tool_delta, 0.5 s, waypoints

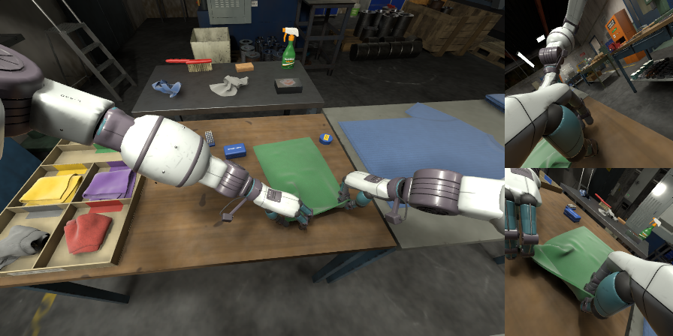R 314 562 317, -2 100 3, -46 -3 89, 0, tips 24 46 154, 32 65 156, 7 61 153. L 128 574 247, 41 91 -9, -89 42 20, 30, tips 21 -33 153, 30 -83 154, 6 -83 154. Base. Head -6 50. Camera 1407, 0 77 64, 100 0 0

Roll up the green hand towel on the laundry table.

R487484499504500500500t501532487i497478491m500493497 L519504498500500500502t501502500i500499500m500500500 B500500500
